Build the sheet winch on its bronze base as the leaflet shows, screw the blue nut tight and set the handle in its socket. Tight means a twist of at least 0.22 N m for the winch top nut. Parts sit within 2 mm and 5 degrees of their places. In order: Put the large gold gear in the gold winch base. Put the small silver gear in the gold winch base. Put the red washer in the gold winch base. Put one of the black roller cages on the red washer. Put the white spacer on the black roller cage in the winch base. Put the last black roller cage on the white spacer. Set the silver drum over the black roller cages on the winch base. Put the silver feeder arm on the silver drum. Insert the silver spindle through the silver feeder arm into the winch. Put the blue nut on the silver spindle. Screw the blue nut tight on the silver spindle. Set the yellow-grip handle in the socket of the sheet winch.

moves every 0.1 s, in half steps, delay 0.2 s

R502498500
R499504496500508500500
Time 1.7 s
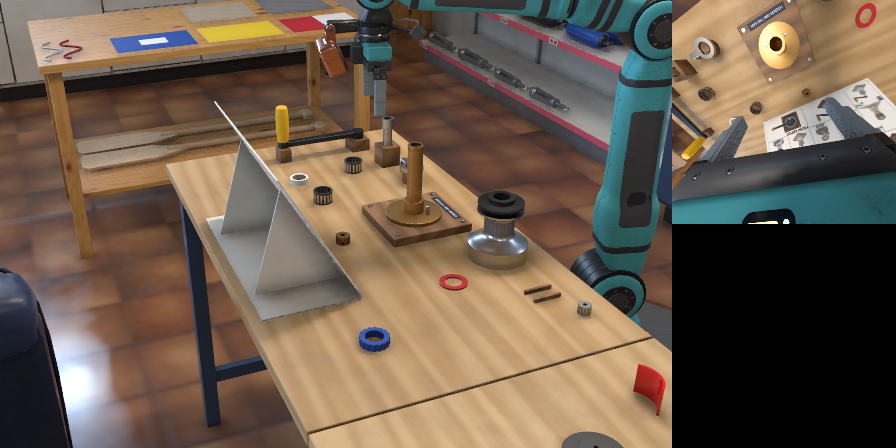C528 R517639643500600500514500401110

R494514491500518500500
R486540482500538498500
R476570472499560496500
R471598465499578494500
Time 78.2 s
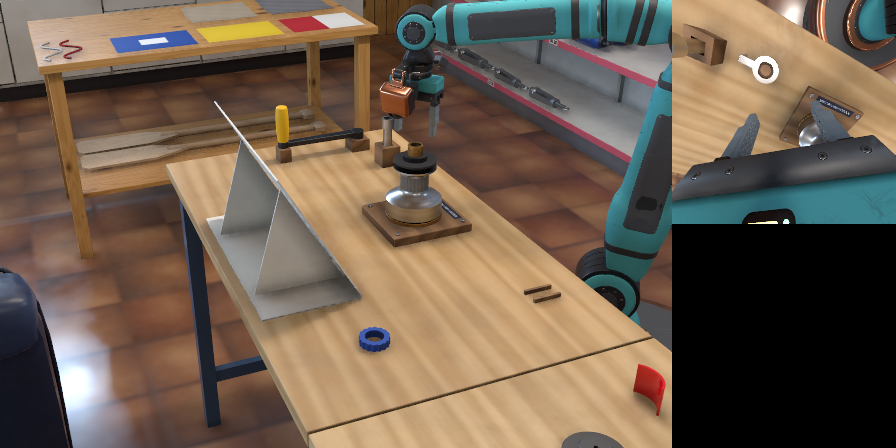C528 R542675687500600499591500458072

R502556530502480502500
R500538518
R499518506500496500500
R500506502
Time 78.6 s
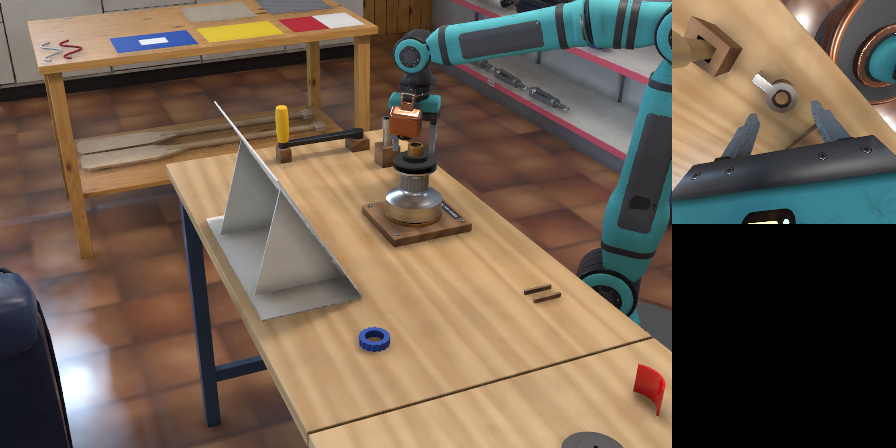C528 R542688696500600500597500477072

hold
hold
R504510499
R504524499
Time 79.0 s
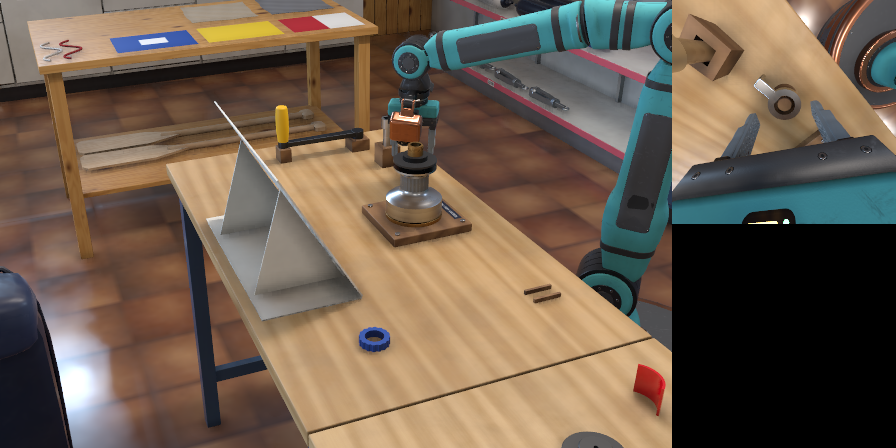C528 R542690697500600500597500477072

R504534499
R502534500
R504528499
R504520499
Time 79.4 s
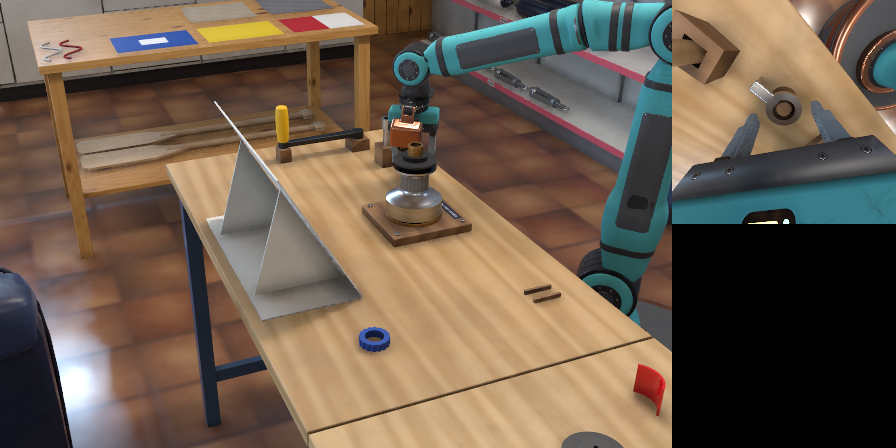C528 R542694697500600500597500477072

R502508500
hold
hold
R502498500500500500460
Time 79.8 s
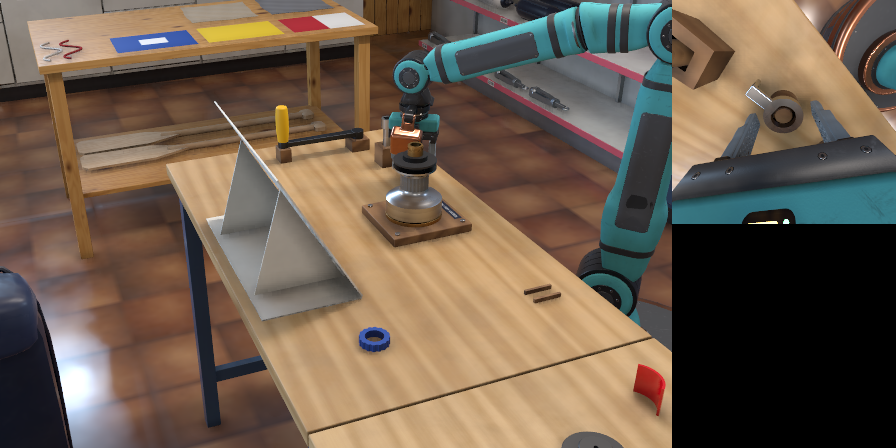C528 R542698697500600500597500477072

R502498500500500500460
R502498500500500500460
R502498500500500502460
R502498500500500502490
R502498500500500500490
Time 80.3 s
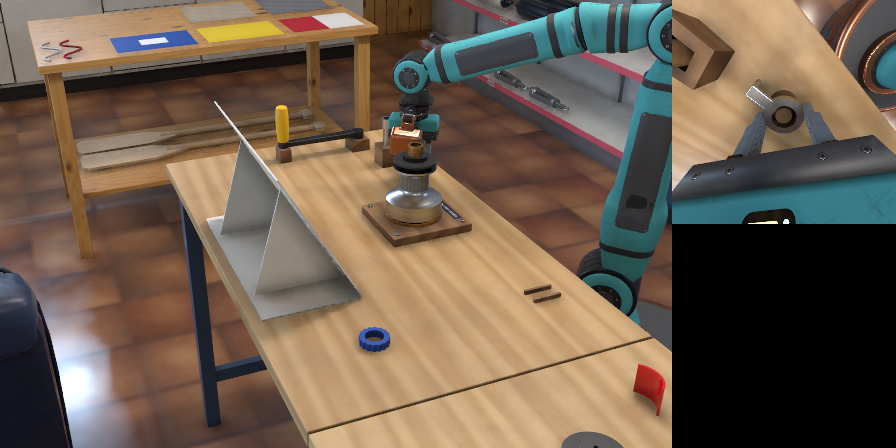C528 R542698697500600500597500477051

R502498500500500500490
hold
hold
hold
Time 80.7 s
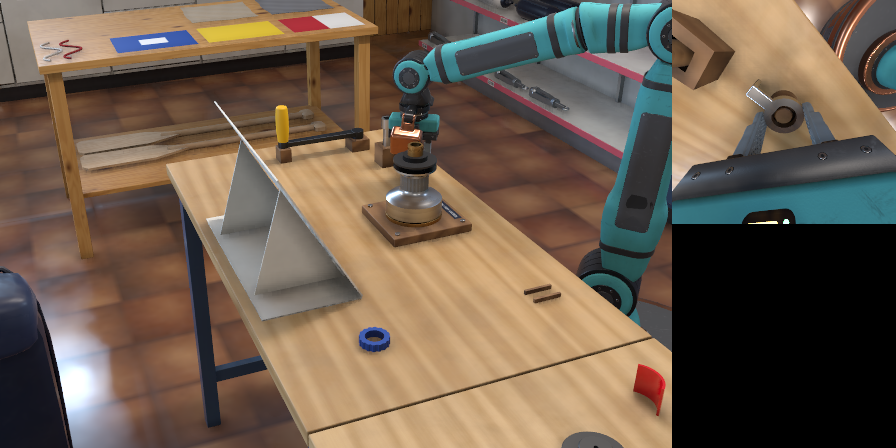C528 R542698697500600500597500477051

hold
R502480498
R501456494500504500500
R500424478500528500500
R495402456500556500500
R497390431502578500500
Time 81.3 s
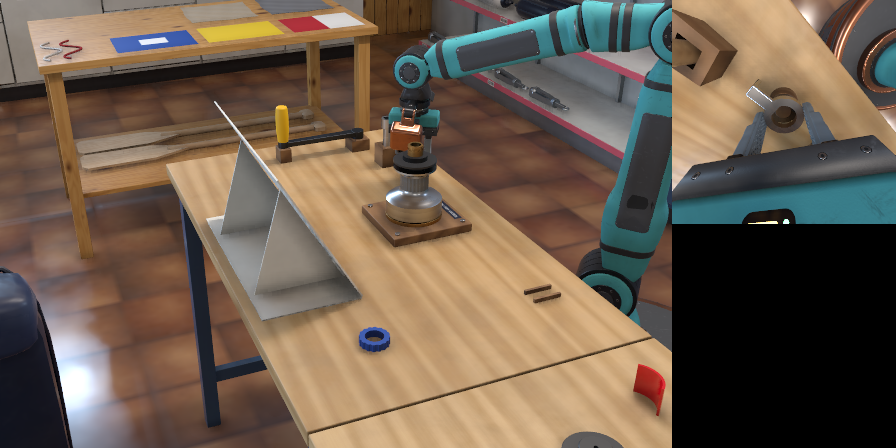C528 R542694696500600500597500475051

R497388415500590500500
R499390404500594500500
R500394398498594500500
R499402390500594500500
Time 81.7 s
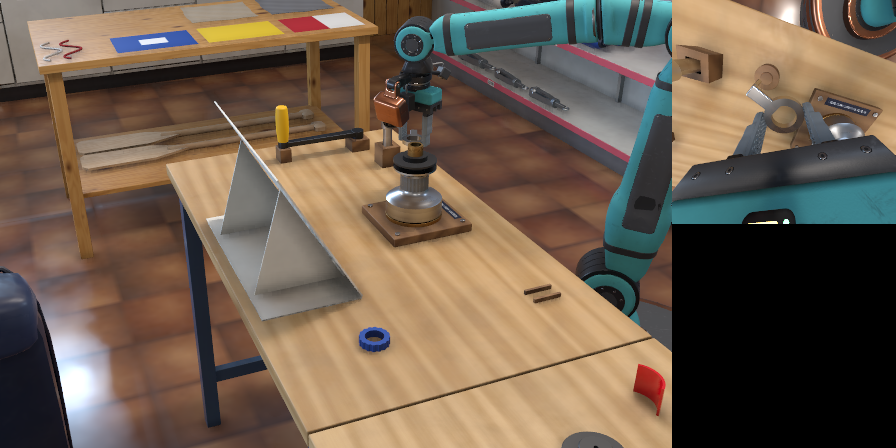C528 R542674684500600501573500431051

R498410384500594502500
R493428381500592502500
R491450383498586500500
R488488400498570500500
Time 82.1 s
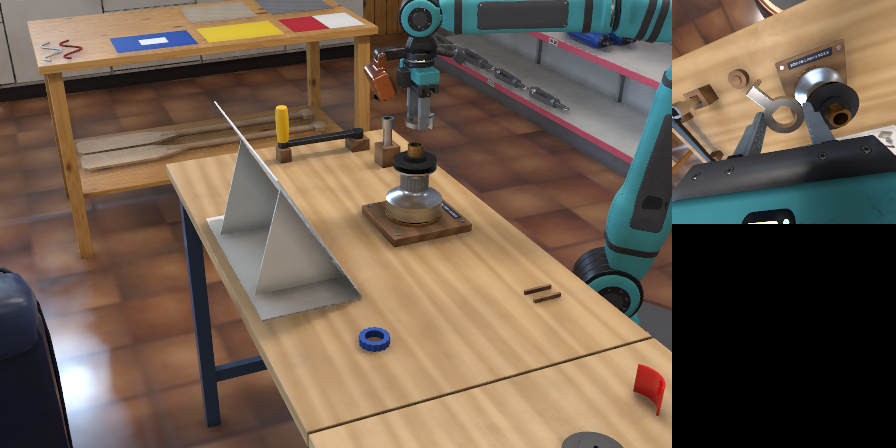C528 R541655660500600501513501401051

R487518423498550500500
R491534455498528500500
R496532478498514500500
R501518494
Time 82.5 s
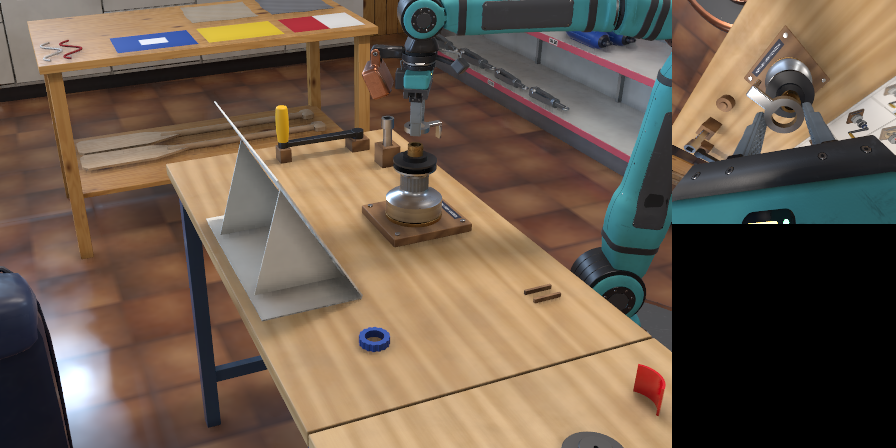C528 R539655646500600501478501402051

hold
hold
hold
R500506502500496500500
R502512502
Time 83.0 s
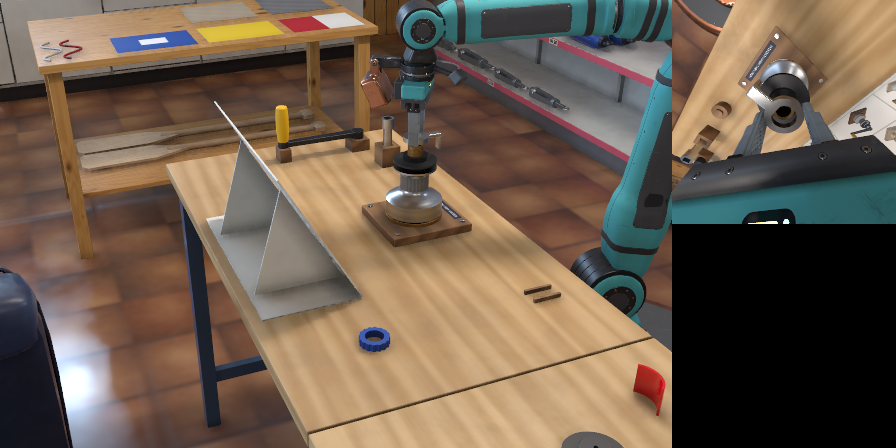C528 R539658644500600500474500403051

R502516502500496500500
R502514502
R502516502
R502520500
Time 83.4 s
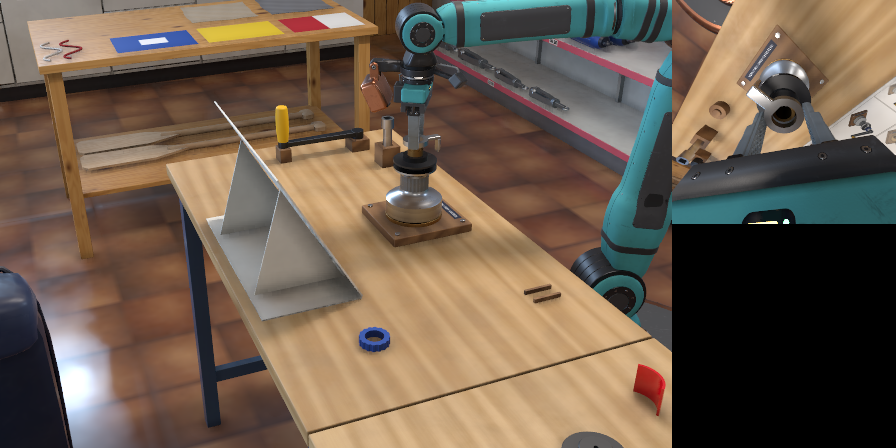C528 R538660644500600500476500403051

R502522500
R502520500
hold
R502504500
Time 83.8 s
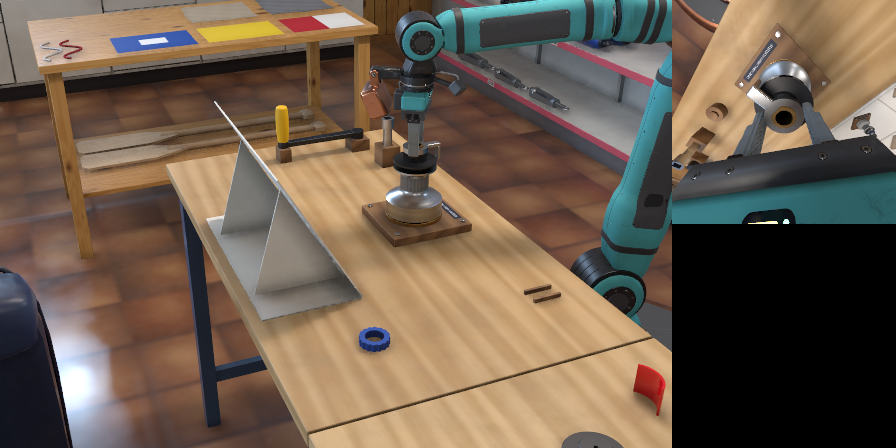C528 R538665645500600500477500403051

hold
hold
R502500500500500500515
hold
hold
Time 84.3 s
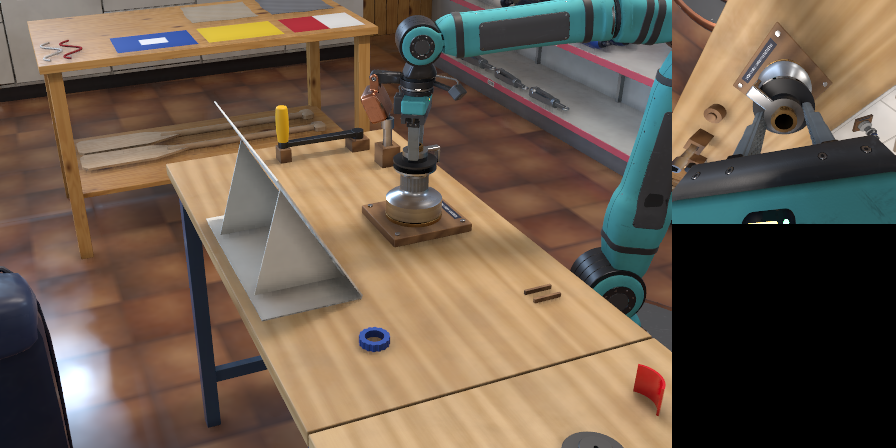C528 R538666645500600500477500403051

hold
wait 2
R502480502
R502460508
R498438533
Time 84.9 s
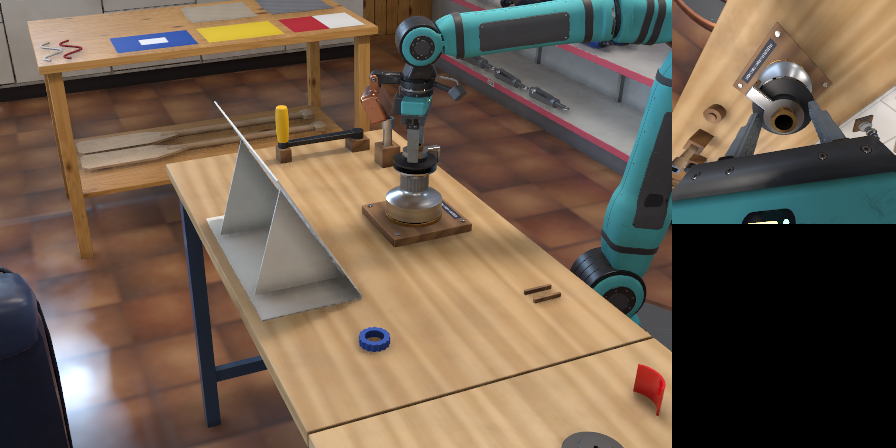C528 R538666644500600500477500403066

R494430564500498500500
R491444600
R488468623500496500500
R486496635
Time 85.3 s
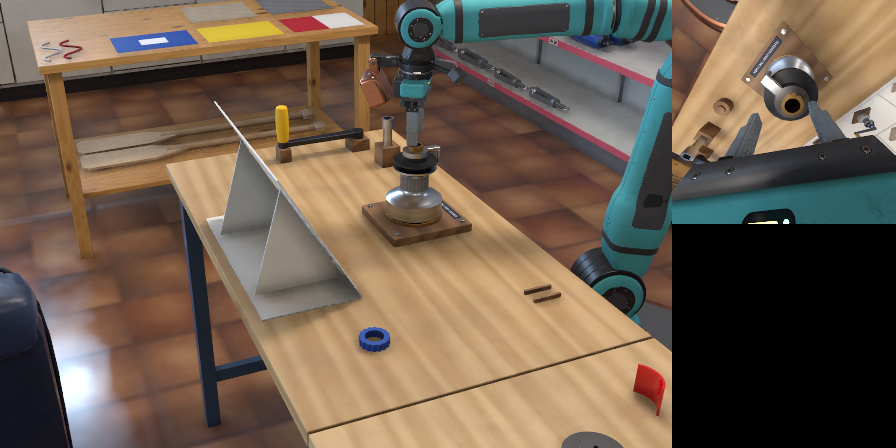C528 R538655652500600500477500403066

R487518639502496500484
R487532639502496500500
R486538637502496500500
R486542635502496500500
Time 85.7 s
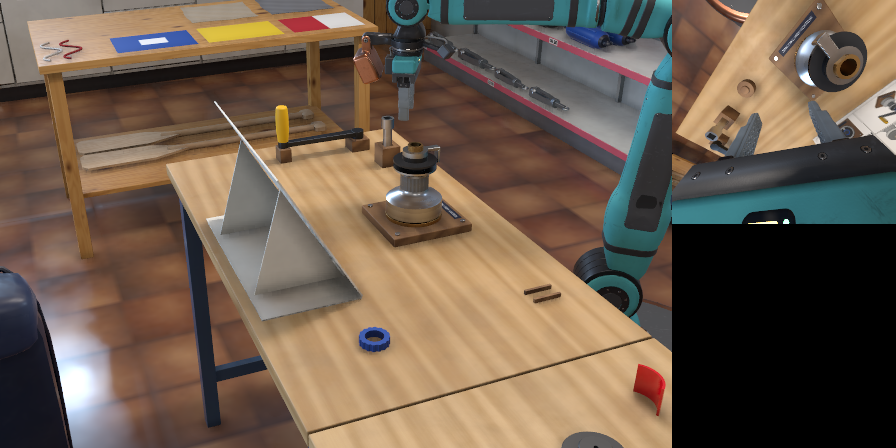C528 R535654673500600499479499402058

R488542635502496502500
R487542631502496500500
R489538622502496500500
R490534604502496500500
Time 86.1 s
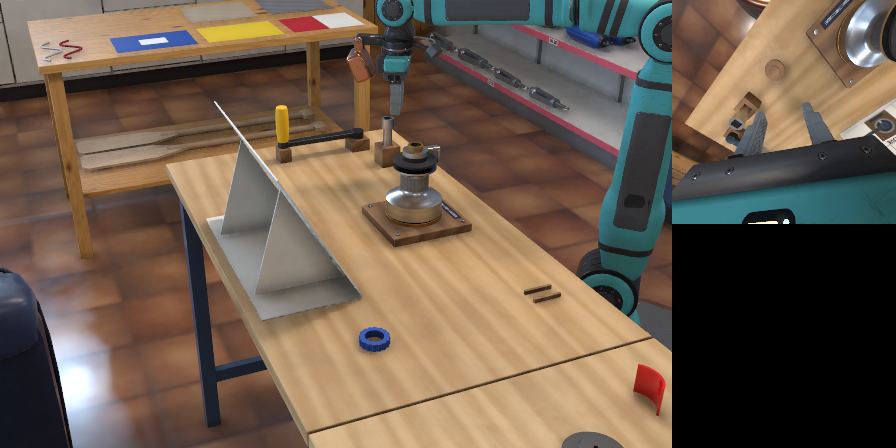C528 R532663702500600499482499402050

R492526583
R495518558
R497514537
R500508518
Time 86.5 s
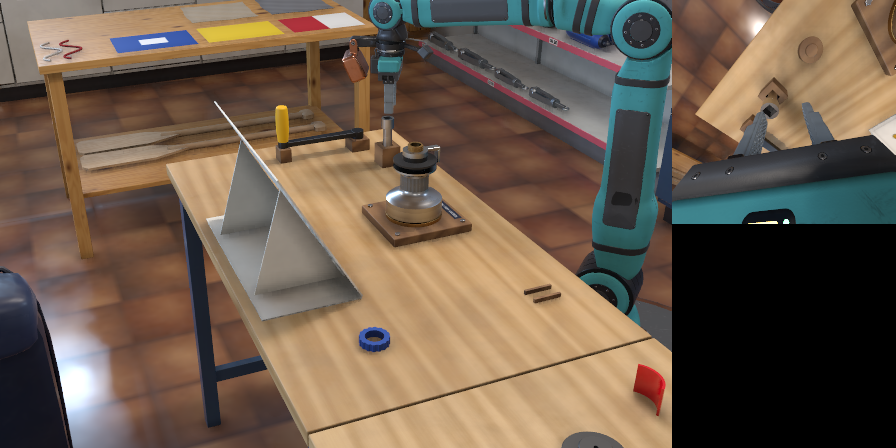C528 R529669721500600499484499401050

hold
R502500500502498500500
hold
hold
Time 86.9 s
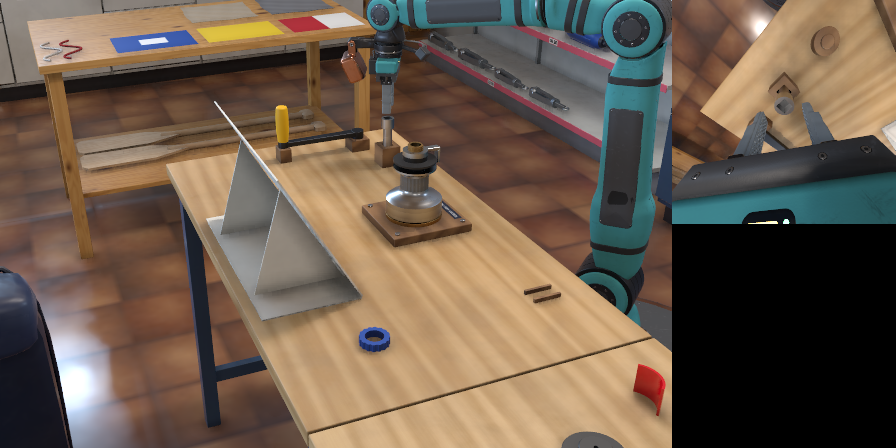C528 R529670724500600499484499401050

hold
hold
R501496496
hold
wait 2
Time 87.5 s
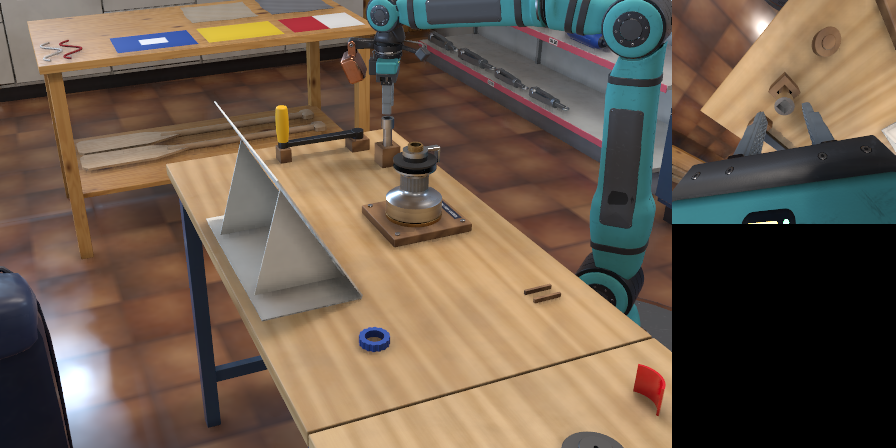C528 R529671724500600500485500401050

R504514499
R504530499
R504544499
R502544500
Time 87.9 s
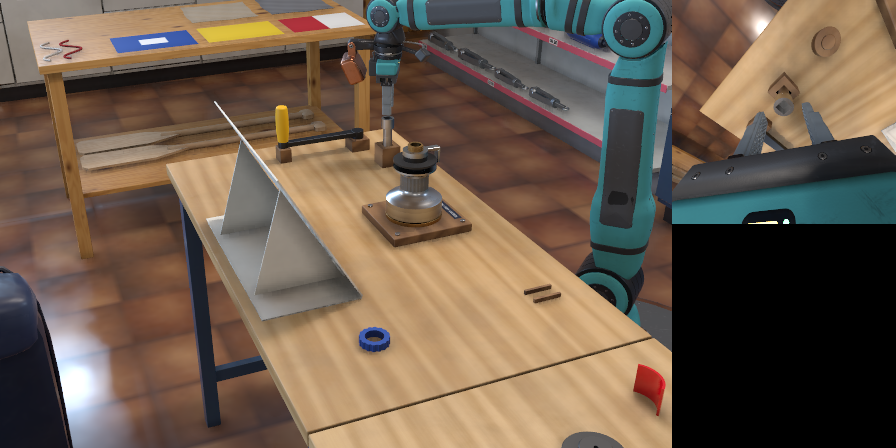C528 R529673724500600500485500401050

R502538498
R502524498
hold
R502502500
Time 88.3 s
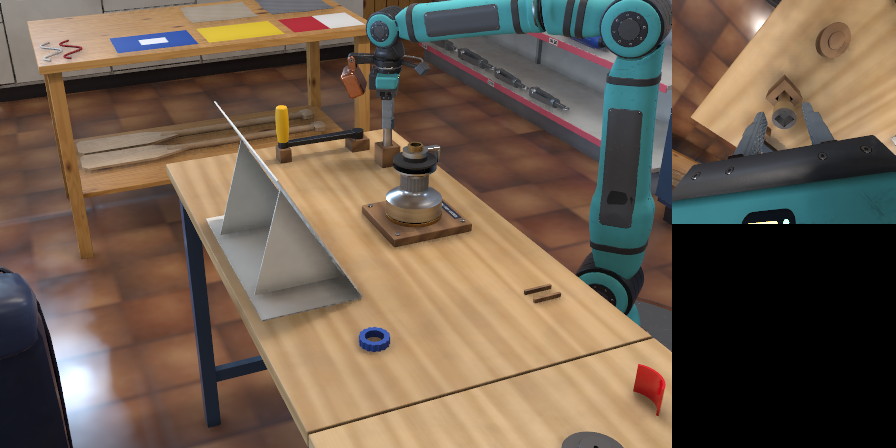C528 R529680724500600500485500401050

R502498500
R502498500500500500460
R502496498500500500460
R502496498500500502460
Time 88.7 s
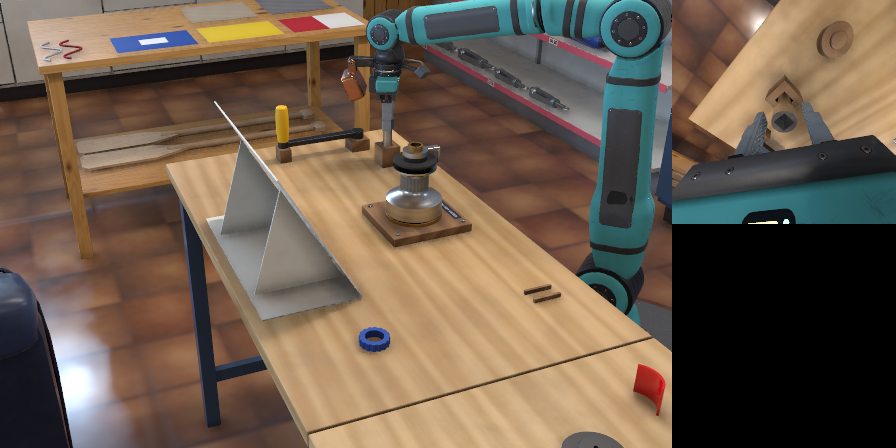C528 R529681724500600500485500401050

R504498497500500502470
hold
hold
hold
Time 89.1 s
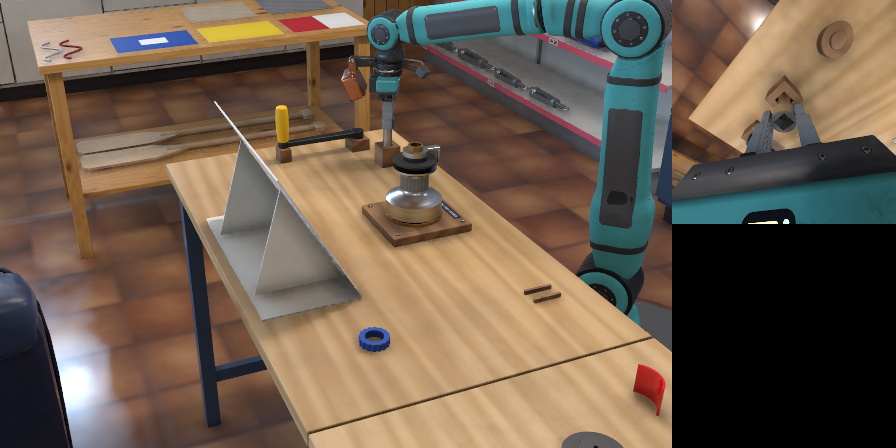C528 R529681724500600500485500401030

hold
R502478500
R502452500
R502412498
R503382495
R503368483
